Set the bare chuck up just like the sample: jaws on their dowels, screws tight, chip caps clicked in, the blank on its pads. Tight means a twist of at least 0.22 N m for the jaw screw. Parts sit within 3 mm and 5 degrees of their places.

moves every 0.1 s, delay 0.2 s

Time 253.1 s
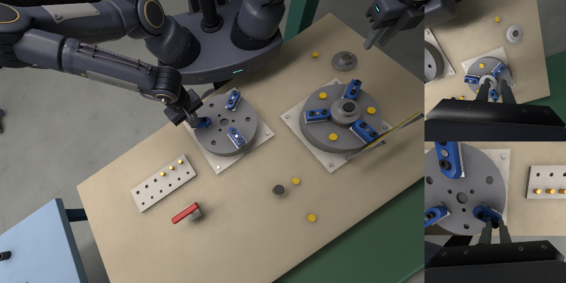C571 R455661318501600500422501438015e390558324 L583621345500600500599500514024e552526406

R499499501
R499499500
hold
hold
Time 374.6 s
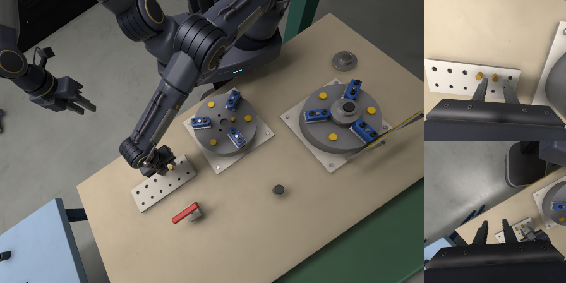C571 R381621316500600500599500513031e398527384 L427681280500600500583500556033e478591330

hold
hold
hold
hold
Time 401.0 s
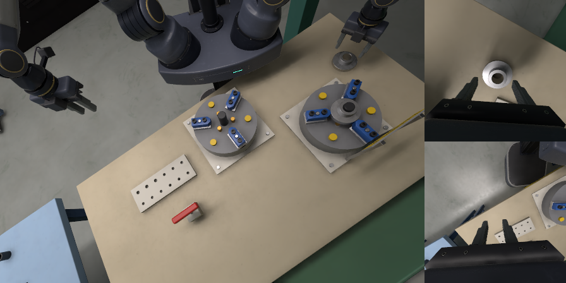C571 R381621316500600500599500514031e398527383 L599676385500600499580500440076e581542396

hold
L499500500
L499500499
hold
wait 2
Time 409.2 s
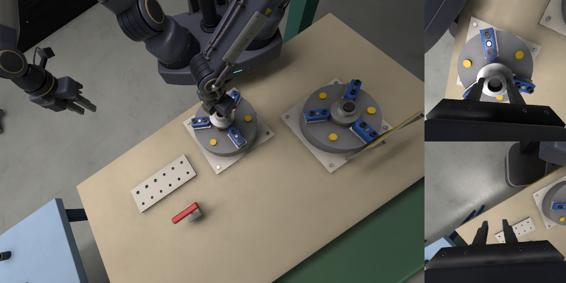C571 R381621316500600500599500514031e398526384 L480656320500600500575500434049e532543342

L501503501
L500502501
L501502501
L501503501
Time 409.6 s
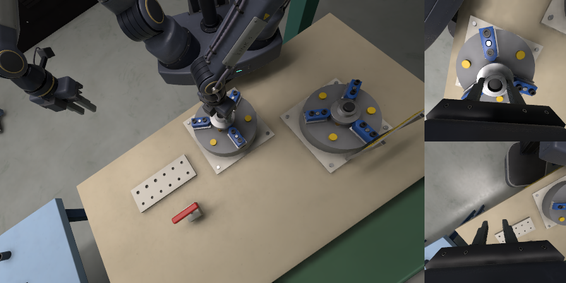C571 R381621316500600500599500514031e398526384 L480658320500600501575500434049e532544341

L501503502
L500502502
L500502501
L501502501
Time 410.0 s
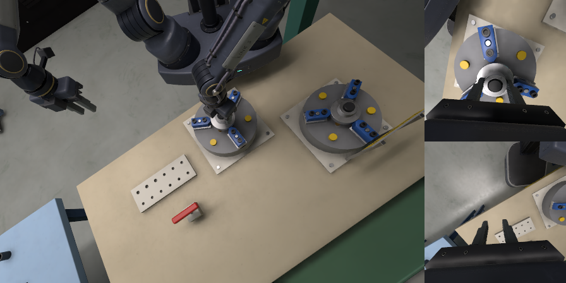C571 R381621316500600500599500514031e398526384 L480660320500600501575500434049e530545340

L501502501
L501500501
hold
hold
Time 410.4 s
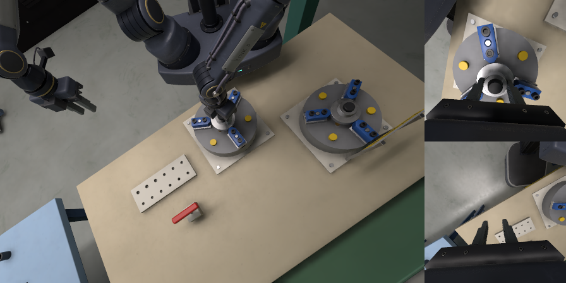C571 R381621316500600500599500514031e398526384 L480662320500600500575500434049e530545339

L501497501
hold
hold
hold
L500500501499500500512
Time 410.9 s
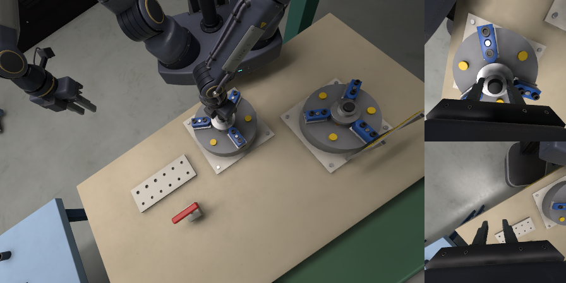C571 R381621316500600500599500514031e398526384 L481662320500600501575500434049e530545339

hold
L500500501500500500500
hold
hold
hold
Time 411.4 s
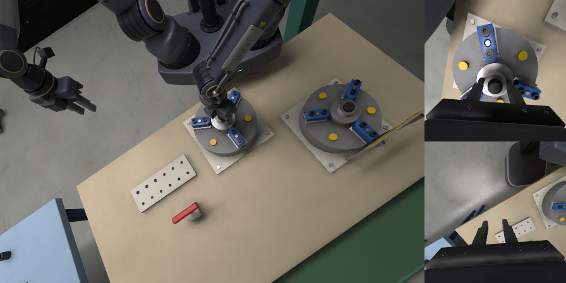C571 R381621316500600500599500514031e398526383 L480662320500600500575500434054e530545339

L501495501
L501485501
L505474500
L513465497
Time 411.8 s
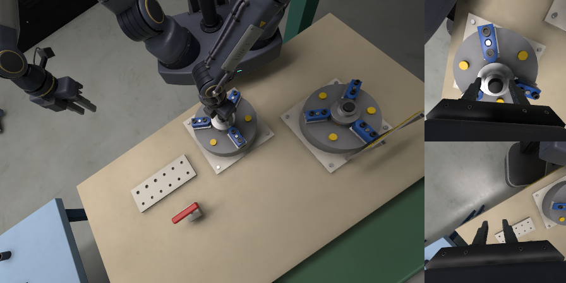C571 R381621316500600500599500514031e398526383 L480659320500600500575500434061e530544340

L525462493500500500519
L537465488
L545470485
L547472484
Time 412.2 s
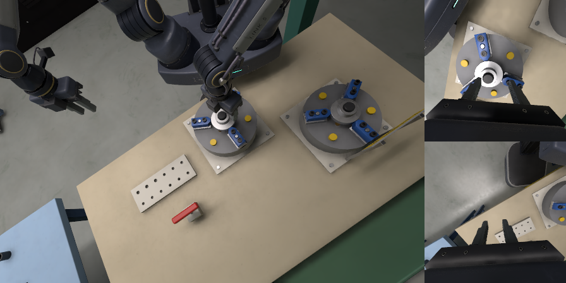C571 R381621316500600500599500514031e398526383 L487647318500600500575500434061e538539347

L548472484
L547472484
L546473485
L543474486
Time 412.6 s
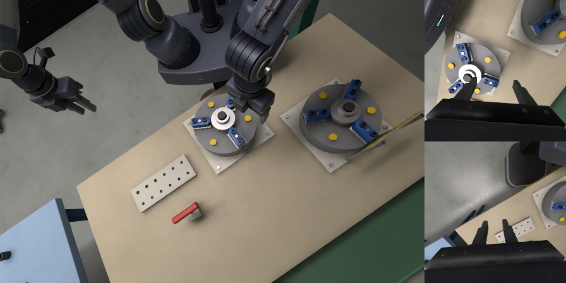C571 R381621316500600500599500514031e398526383 L509633310500600500575500434080e553535361

L537478489
L525485493
L516491495
L507496498499500500500
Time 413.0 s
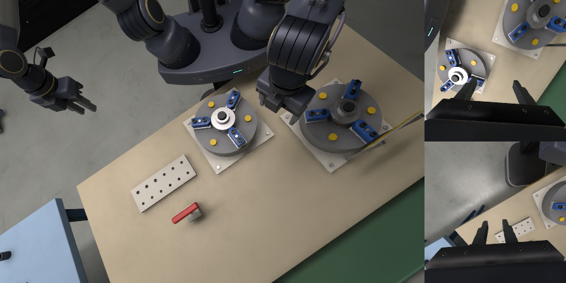C571 R381621316500600500599500513031e398526383 L524624304500600500575500434080e558534367

hold
hold
L500499501
hold
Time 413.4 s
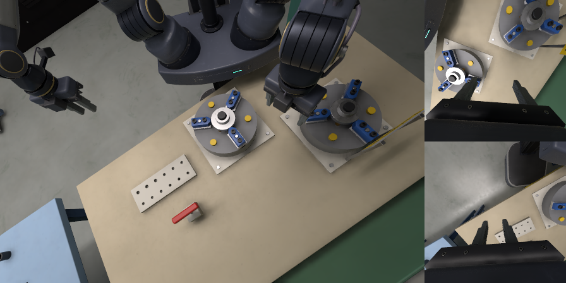C571 R381621316500600500599500514031e398526383 L526624304500600499575500434080e558534368

hold
hold
hold
hold
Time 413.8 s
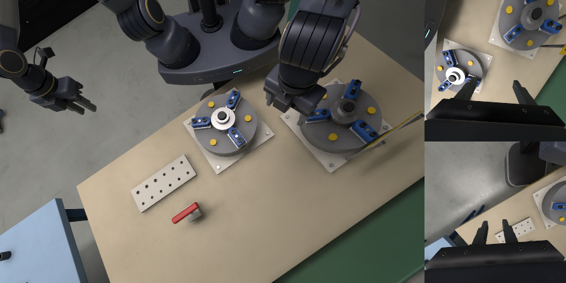C571 R381621316500600500599500514031e398526383 L526623304500600499575500434080e558534368

hold
hold
hold
hold
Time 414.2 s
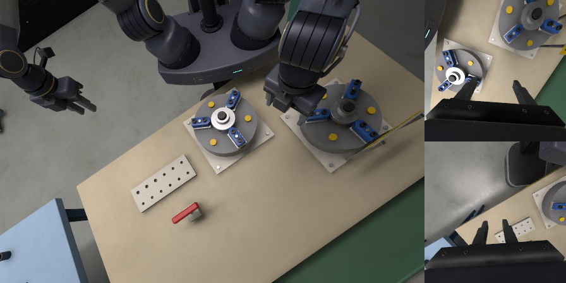C571 R381621316500600500599500514031e398526383 L526623304500600499575500434080e558534368

done
